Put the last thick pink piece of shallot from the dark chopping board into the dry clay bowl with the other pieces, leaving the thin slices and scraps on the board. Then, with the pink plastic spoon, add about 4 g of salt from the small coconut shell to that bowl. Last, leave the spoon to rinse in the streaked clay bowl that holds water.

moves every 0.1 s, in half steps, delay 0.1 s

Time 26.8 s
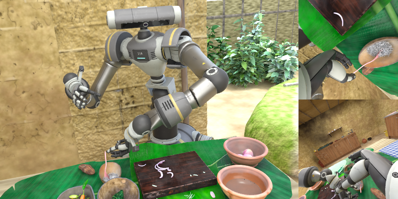C518 R441565474587535465465494407081t513490603i518589604m503589605r489590602l476588586e412600575 L455620459405532502473426439022t513478605i520443605m505443605r492466556l482467551e558553459

L482506502
L476508500
L480506500
L488504500
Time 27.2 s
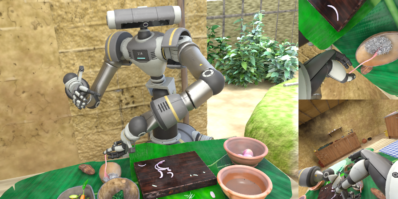C518 R441566474587535465465495407081t513490603i518589604m503589605r489590602l476588586e412600575 L451621459405532503473426439022t513478605i520443605m505443605r492466556l482467551e554555458

hold
L498500500
hold
hold
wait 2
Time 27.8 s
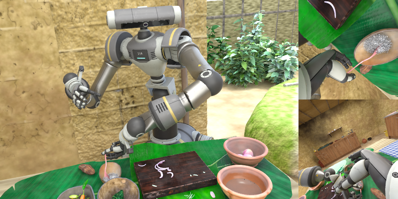C518 R441565474587535465465494407081t513490603i518589604m503589605r489590602l476588586e412600575 L450621459405532502473426439022t513478605i520443605m505443605r492466556l482467551e554555458

Lt500497499
Lt500494499i500504500m500503500
Lm500504500
Lt500496500i500505500m500504500
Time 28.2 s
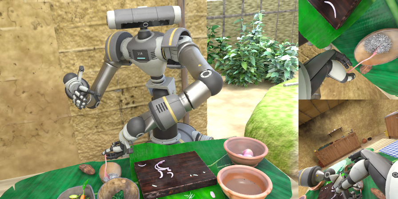C518 R441565474587535465465494407081t513490603i518589604m503589605r489590602l476588586e412600575 L450621459405532502473426439017t513474604i520445605m505445605r492466556l482467551e554555458

Lt500497500i500505500m500504500
Lt500497500i500505500m500504500
Lt500497500i500505500m500504500
Lt500497500i500505500m500505500
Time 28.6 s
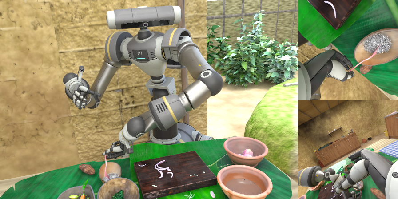C518 R441565474587535465465494407081t513490603i518589604m503589605r489590602l476588586e412600575 L450621459405532502473426439007t513470604i520451605m505450605r492466556l482467551e554555458

Lt500497500i500505500m500505500
Lt500496500i500505500m500505500
Lm500505500
Lt500498499i499502499m500501499r500500499l500500499
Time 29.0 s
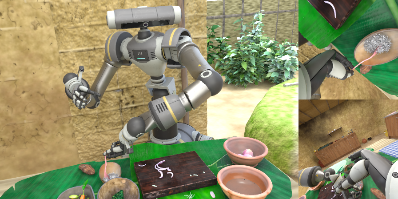C518 R441565474587535465465494407081t513490603i518589604m503589605r489590602l476588586e412600575 L450621459405532502473426439000t513468605i521456606m505455605r492466556l482467551e554555458

Lt501493497i498504498m500502498r500500498l500500498
Li499503498r500500497l501500498
Lt501492498i499504499m500503499l501500498
Lr500500498l501500498
